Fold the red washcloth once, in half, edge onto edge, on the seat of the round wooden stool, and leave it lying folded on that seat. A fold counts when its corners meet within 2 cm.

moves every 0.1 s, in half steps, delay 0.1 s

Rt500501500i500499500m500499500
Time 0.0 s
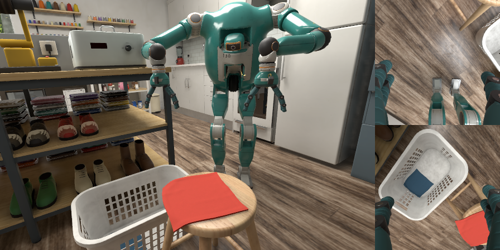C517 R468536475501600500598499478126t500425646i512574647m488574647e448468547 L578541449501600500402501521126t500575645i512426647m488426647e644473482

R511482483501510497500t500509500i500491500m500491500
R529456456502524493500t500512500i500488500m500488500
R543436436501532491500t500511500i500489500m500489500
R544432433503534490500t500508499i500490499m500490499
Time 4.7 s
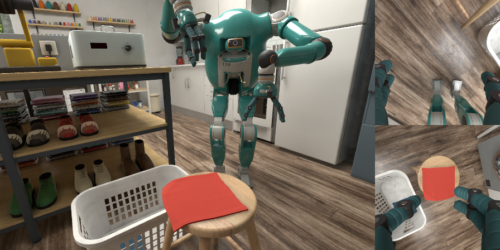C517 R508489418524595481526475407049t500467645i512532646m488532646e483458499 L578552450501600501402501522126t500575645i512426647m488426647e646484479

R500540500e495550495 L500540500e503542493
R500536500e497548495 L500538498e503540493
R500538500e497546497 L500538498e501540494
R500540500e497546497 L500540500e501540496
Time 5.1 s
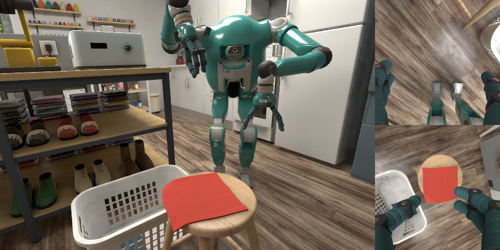C517 R508499418524595481526475407049t500467645i512532646m488532646e482470499 L578563450501600501402500521126t500575645i512426647m488426647e646493478

R500536500e497544497 L500536500e501538496
R500536500e497544497 L500536500e501538496
R500536500e495542497 L500534498e501536494
R500540500e495546497 L500540500e501540494
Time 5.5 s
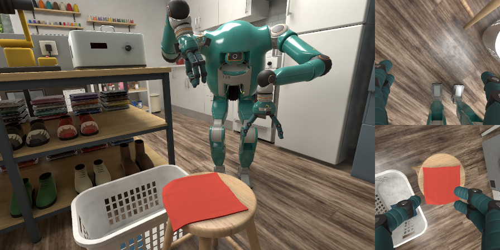C517 R508508418524595481526475407049t500467645i512532646m488532646e481479498 L578571450501600501402500521126t500575645i512426647m488426647e647502477

R500544500e497548497 L500544500e501542496
R500538498e497544497 L500538498e501540496
R502536498e497544495 L500536498e503538493
R502542500e495550495 L500542500e503542493
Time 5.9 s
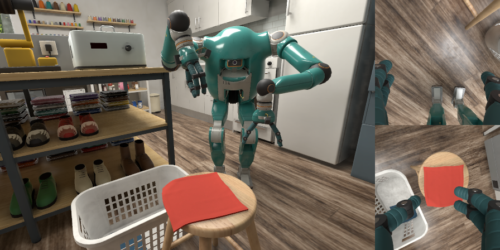C517 R507516418524595481526475407049t500467645i512532646m488532646e480489497 L578580450501600501402500521126t500575645i512426647m488426647e647511476

R500546500e495552497 L500548500e501546496
R498540500e495548495 L500540500e501542496
R500538500e495546495 L500538500e503540493
R500538500e495548495 L500538500e502542491
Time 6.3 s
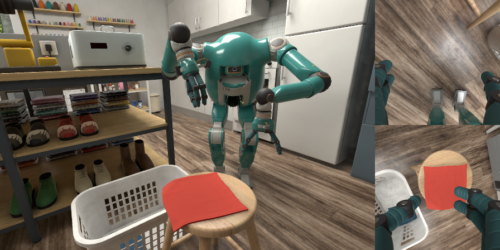C517 R508525418524595481526475407049t500467645i512532646m488532646e479500496 L578589450501600501402501521126t500575645i512426647m488426647e647520474

R500546500e495552495 L500546500e503546493
R500542498e494550493 L500540500e502544491
R500542500e494552493 L500540500e502546491
R500540500e494552493 L500542500e502548491
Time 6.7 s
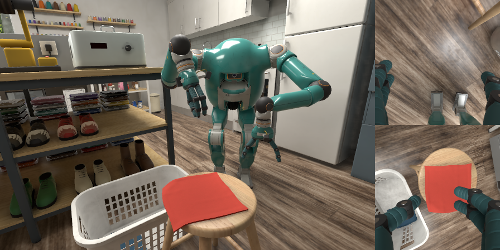C517 R507534417524595481526475407049t500467645i512532646m488532646e478511495 L578598450501600501402501521126t500575645i512426647m488426647e648529473

R500542500e494552491 L500542500e504546491
R502542498e494554491 L500542500e504546489
R502544500e494556491 L500544500e504550489
R500544500e494556491 L500546498e502552491
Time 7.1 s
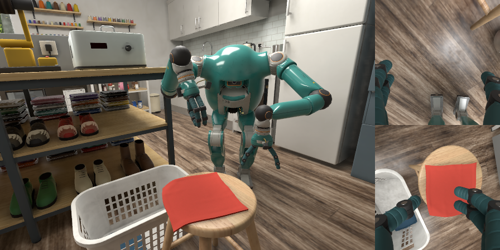C517 R508543417524595481526475407049t500467645i512532646m488532646e477522493 L578607450501600501402500521126t500575645i512426647m488426647e649539471

R500538500e494552491 L500540498e502548489
R500538500e494552491 L500540500e504548489
R500540500e494554491 L500540500e504548489
R500542500e494556491 L500542500e504548489
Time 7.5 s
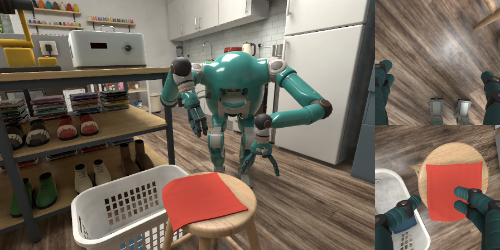C517 R508552417524595481526475407049t500467645i512532646m488532646e475534491 L578616450501600501402500521126t500575645i512426647m488426647e649550469

R500538498e494552489 L502538498e504546489
R500540500e494552491 L500540500e504548489
R500540500e494552491 L500540500e502548489
R500540500e494552491 L500540500e502548491
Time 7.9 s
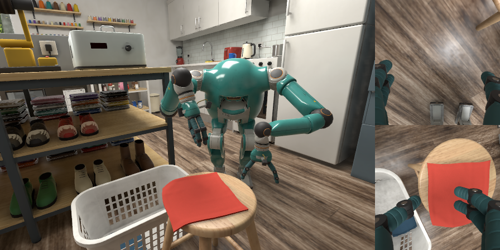C517 R507561417524595481526475407049t500467645i512532646m488532646e474546489 L578625450501600501402500521126t500575645i512426647m488426647e650560466

R500538500498500500500e494550493 L500538498e502544491
R500538502e495548495 L500538498498500500500e503542493
R500534502e497542495 L500536500e503538493
R500530500e498538492 L500532502e501536494
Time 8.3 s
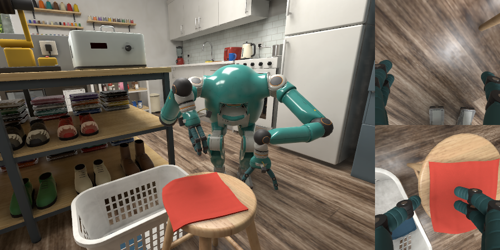C517 R507569418523595480526474407049t500467645i512532646m488532646e473556488 L578633449501600501402500521126t500575645i512426647m488426647e651570464

R500524500e499530494 L500526500e501528494
R502518500e498520498 L500518500e499518496
R500512500e500512500 L500514500
R500508500
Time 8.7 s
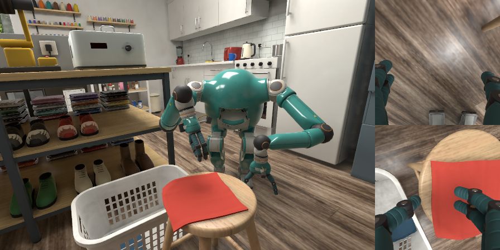C517 R508574418523595480526474407049t500467645i512532646m488532646e472563487 L578638449501600500402500521126t500575645i512426647m488426647e651576463

hold
hold
E500615
hold
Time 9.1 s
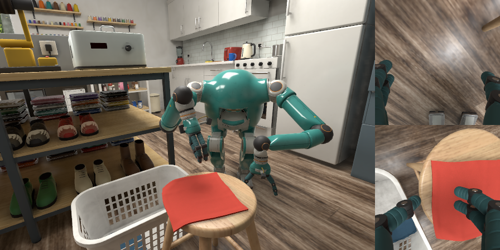C517 R508576418523595480526474407049t500467645i512532646m488532646e472564487 L578639449501600500402500521126t500575645i512426647m488426647e651577463

hold
hold
hold
hold
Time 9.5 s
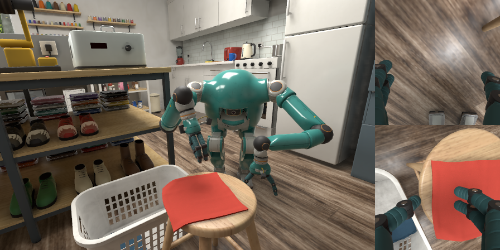C517 R508576418523595480526474407049t500467645i512532646m488532646e473564487 L578639449501600500402500521126t500575645i512426647m488426647e651577463

R502506481508502510500e508470482
R506512460517504521500e527440462
R507518447522506524500e541422452
R505524446520506524500e553420452
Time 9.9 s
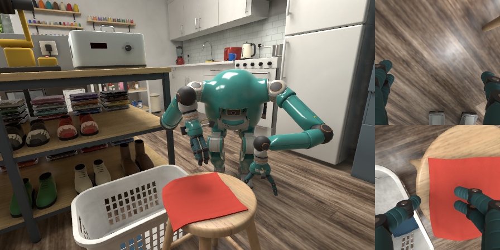C517 R508577414516598486526482405049t500467645i512532646m488532646e475557483 L578639449501600500402500521126t500575645i512426647m488426647e651577463

R504530444514504519500e561432460
R504536442509502512500
R502544451504500507500
R502546463
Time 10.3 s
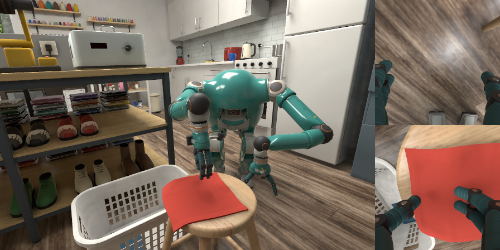C517 R509583402502600498524498403049t500467645i512532646m488532646e489543474 L578639449501600500402501521126t500575645i512426647m488426647e651577463

R501538477
R502526491
R502512498
R500508500500500500500
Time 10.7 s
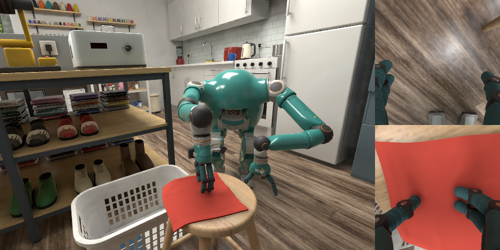C517 R509591397501600498525498403049t500466645i512532646m488532646e498540471 L578639449501600500402500521126t500575645i512426647m488426647e651577463

Rt500500501i500501501 L500502500
Rm500501501
hold
hold
R505510503i500502500m500501500
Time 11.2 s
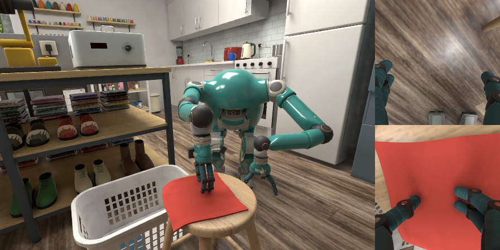C517 R509591397500600499525498403049t500466646i512532647m488532647e498540471 L578639449501600500402500521126t500575645i512426647m488426647e651577463

R509514512t500499500
R518516527m500502500
R523514540m500501500
R525514548t500497501
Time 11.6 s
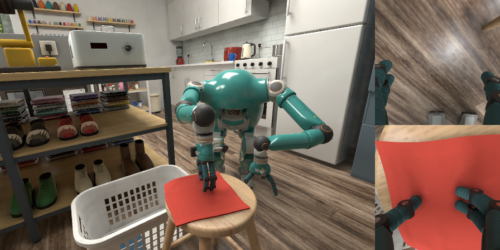C517 R511591400500600498525498403049t500468645i512534647m488534647e494544473 L578639450500600500402500521126t500575645i512426647m488426647e651577463

R525514550t500496501
R521514542t500495501i500499500m500499500
R515514530
R508504519t500494502
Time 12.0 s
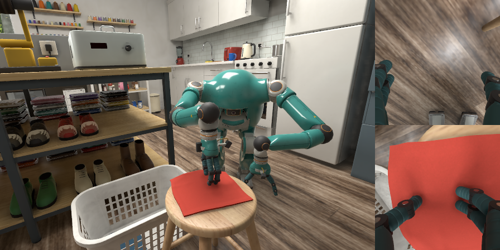C517 R516591408500600498525498403049t500468645i512535647m488534647e487552476 L578639450500600500402500521126t500575645i512426647m488426647e651577463

R502490510t500499502i500497500m500497500
R487480515489500496500t500504501i500495500m500495500e454502516
R473476528474500493500i500495500m500495500e410512540
R465482538469500490500t500506499i500495500m500495500e398522557
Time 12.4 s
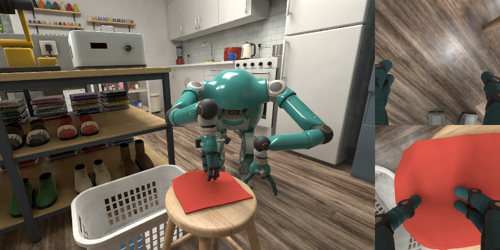C517 R514588412501600492525492403046t500468646i512531647m488531647e483553478 L578640449500600500402500521126t500575645i512426647m488426647e651577463

R470486539469500490500t500505499i500497500 L500500500
R472490539467500491500t500517495i500488497m500488497
R473494536467500491500t500504499i500498499m500497499
R479504533470500492500t500497500i500499500m500500501
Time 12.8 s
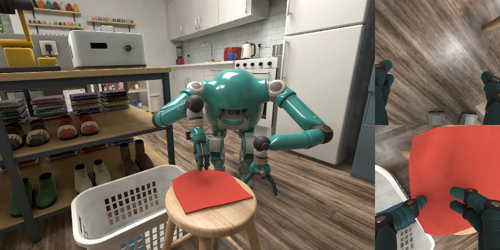C517 R508585419508594468523467408027t500479644i512524646m488524646e463558491 L578640449500600500402500521126t500575645i512426647m488426647e651577463

R483514534472498492500t500492502m500504501e452540570
R490528529476498493500i500502501e465546567
R494542520480500494500m500501500
R498534511489500496500
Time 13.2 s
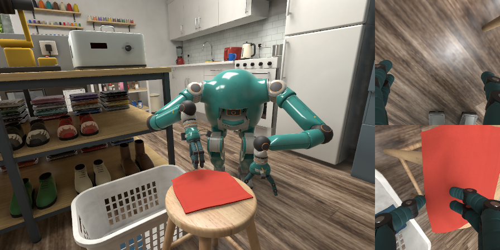C517 R505589425513586450521448417035t500474645i512525646m488526646e452567505 L578639450500600500402500521126t500575645i512426647m488426647e651577463

hold
hold
R502506489t500498500i500502500m500501500
R504512481500500502500t500504500i500496500m500496500
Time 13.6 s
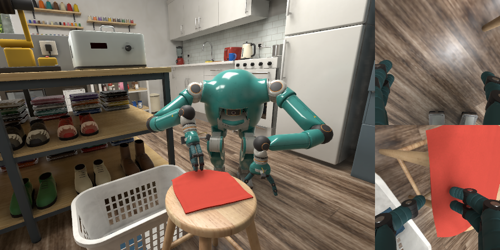C517 R505592426514584447521445419036t500473645i512526646m488526647e451570510 L578640450501600500402500521126t500575645i512426647m488426647e651577463

R504508483t500505500m500495500
R502500489
R501498494t500505500i500495500m500495500
R501498496t500505500i500496500m500495500
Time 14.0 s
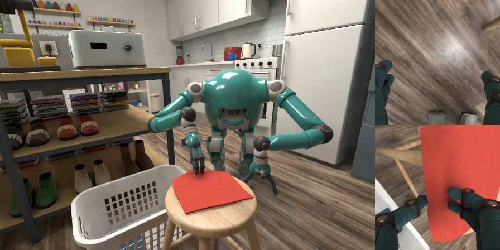C517 R505594422513584447521446419027t500478645i512522646m488522647e453570508 L578640450501600500402500521126t500575645i512426647m488426647e651577463

R502496498t500505500i500496500m500495500
R500494500t500505500i500496500m500495500
R500494502t500505500i500496500m500495500
R498494502t500505500i500496500m500495500
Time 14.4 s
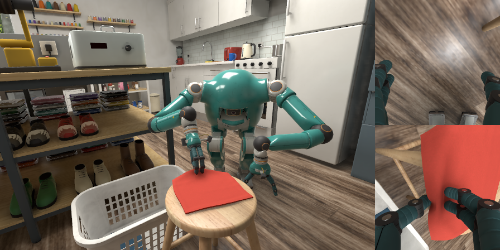C517 R506593422513584447521446419017t500483645i512517646m488516647e453570507 L578640449501600500402500521126t500575645i512426647m488426647e651577463

R498494502t500505500i500496500m500495500
R500494500t500499500i500495500m500495500
R500494500t500499500m500495500
R500496500i500495500m500495500
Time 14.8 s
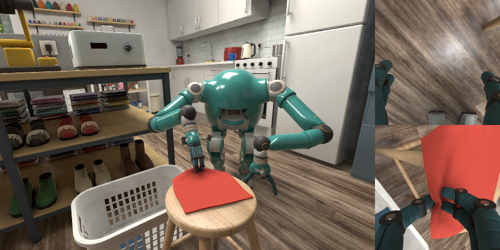C517 R506591422513584447521446419009t500486646i512513646m488511647e453569507 L578640449501600500402500521126t500575645i512426647m488426647e651577463

R500496498i500495500m500495500
Ri500495500m500495500
R502498500i500495500m500494500
Ri500495500m500494500
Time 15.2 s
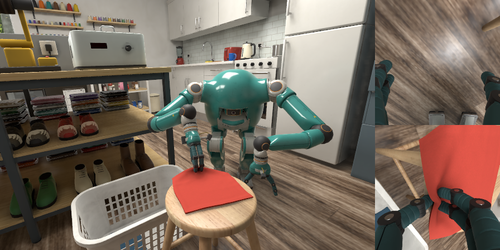C517 R506591422513584447521446419004t500485646i512508647m488506647e453569507 L578640449501600500402500521126t500575645i512426647m488426647e651577463

Ri500495500
Ri500494500
Rt500504498i500497498m500496498
Rt500511496i500493496m500492496
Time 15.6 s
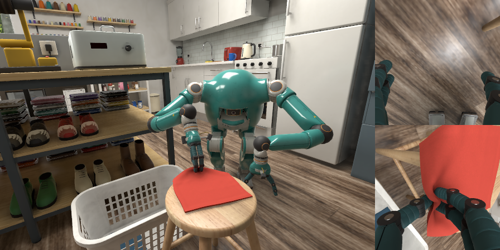C517 R506591422513584447521446419001t500485646i512503647m488502647e453569507 L578640449501600500402500521126t500575645i512426647m488426647e651577463

Rt500516493i500490494m500488494
Rt500516494i500489495m500488494
Rt500516493
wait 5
R501478494502500500500
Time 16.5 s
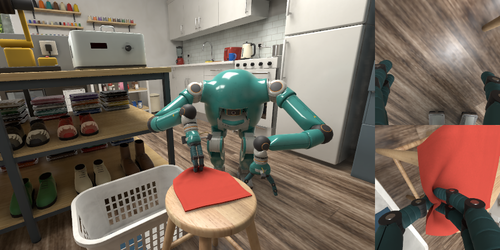C517 R506591422513584447521446419000t500487645i512502646m488501647e453569507 L578640450501600500402500521126t500575645i512426647m488426647e651577463

R501458487504500501500
R505444476507502503500
R509440465511502502500
R512438450513500503500
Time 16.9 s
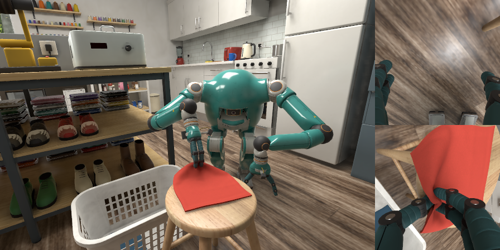C517 R506585421513585449521447418000t500487645i512502646m488501647e455565501 L578640450501600500402500521126t500575645i512426647m488426647e651577463

R512442442515500505500
R516454433515500505500
R519472426513500503500
R519500424509500502500
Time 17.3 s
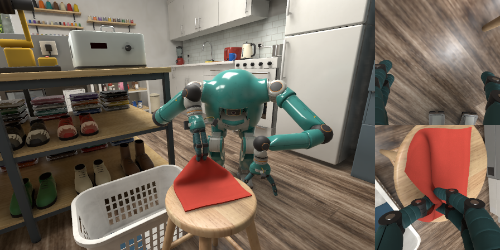C517 R509571408510591459522458412000t500487645i512502646m488501647e466554487 L578640450501600500402500521126t500575645i512426647m488426647e651577463

R518518431504500501500
R510518459
R503508485
hold
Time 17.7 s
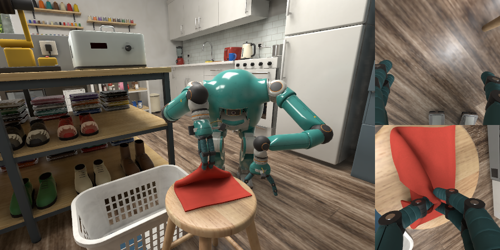C517 R513573395510593464523463410000t500487645i512502646m488501647e478548478 L578640449501600500402500521126t500575645i512426647m488426647e651577463

hold
hold
R500500500
hold
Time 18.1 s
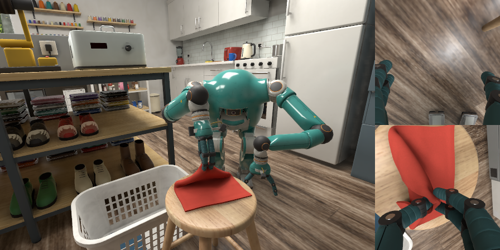C517 R513573395509593464523462410000t500487645i512502646m488501647e478548479 L578640449500600500402500521126t500575645i512426647m488426647e651577463

hold
hold
hold
hold
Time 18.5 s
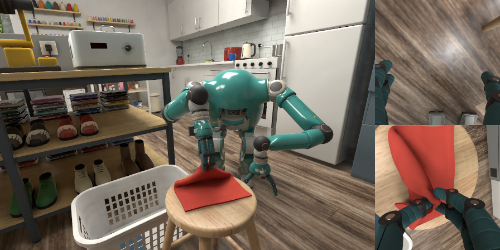C517 R513573395509593463523462410000t500487645i512502646m488501647e478548479 L578640449501600500402500521126t500575645i512426647m488426647e651577463

hold
hold
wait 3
R505518476
R511536457
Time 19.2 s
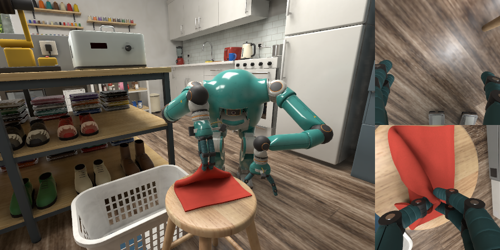C517 R513573394509593463523462410000t500487645i512502646m488501647e478548479 L578639450501600500402500521126t500575645i512426647m488426647e651577463

R511544457500502502500
R509540467
R507542474
R506542480t500515493i500491495
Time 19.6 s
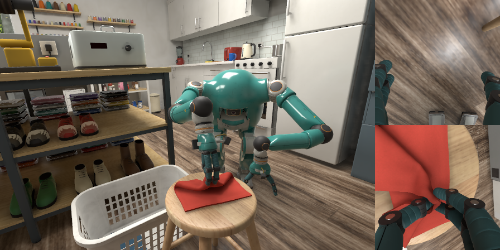C517 R515582386509593464522463410000t500487645i512502646m488501647e486548476 L578640450501600500402500521126t500575645i512426647m488426647e651577463

R502526489t500509495i500497497m500495496
Rt500499499i500509500m500509499
R500500500t500492500i500517501m500518500
Rt500490501i500518501m500519500
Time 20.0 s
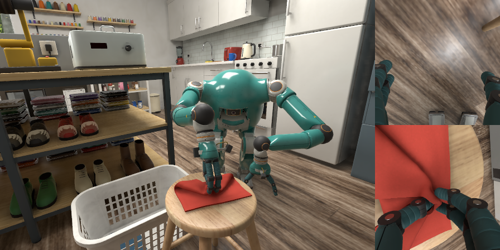C517 R515587383509593464522463410000t500487644i512506646m488504646e489549475 L578640449501600500402500521126t500575645i512426647m488426647e651577463

Rm500515501
Ri500506500m500507500
Rt500499500m500502500
hold
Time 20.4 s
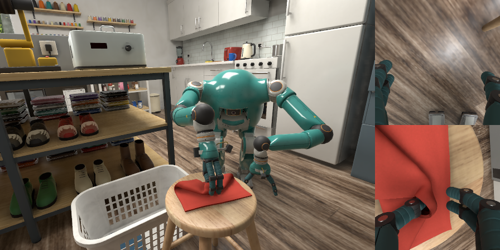C517 R516587383509593463522462410026t500478645i512521646m488521646e489549475 L578640449501600500402500521126t500575645i512426647m488426647e651577463

hold
R500476500t500491500i500509500m500509500
R500452500t500483500i500517500m500517500
R502436502502498500500t500477500i500523500m500524500
R508432507505498497500t500482500i500518500m500518500
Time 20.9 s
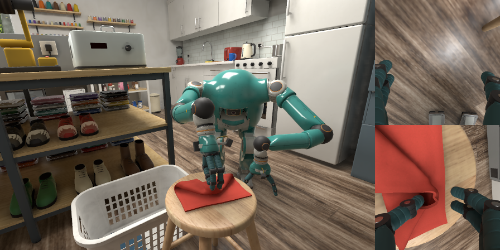C517 R516580384509593463522462410046t500468645i512531647m488531647e489546474 L578640450501600500402500521126t500575645i512426647m488426647e651577463

R525426521512496491500
R542422536521494485500
R552426544526492480500
R552434544526492480500
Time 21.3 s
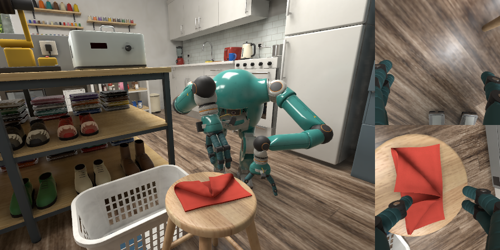C517 R522564389518595475523471407074t500454645i512545647m488545646e492537472 L578640449501600500402500521126t500575645i512426647m488426647e651577463

R533460528518496488500
R512488510507498496500
hold
hold
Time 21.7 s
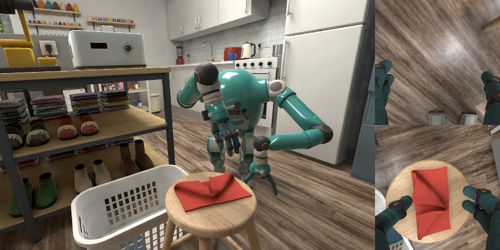C517 R528557395525596485524479405075t500453645i512545647m488545646e497530471 L578640449501600500402500521126t500575645i512426647m488426647e651577463

R504504511490500502500t500496500i500504500m500504500e463530508
R507508523478502505500t500492500i500508500m500508500
R509512531474502504500t500493500
R513512534470502502500
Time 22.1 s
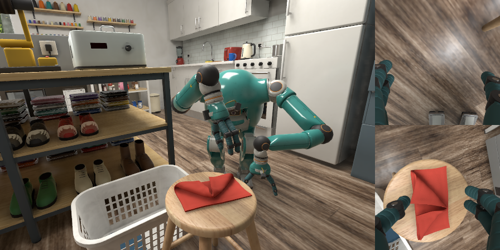C517 R529558398523594476524470408084t500449646i512550647m488550647e490536472 L578640449501600500402500521126t500575645i512426647m488426647e651577463

R514518536466502505500
R514526538466502503500
R518536535468504503500
R517552531472504502500
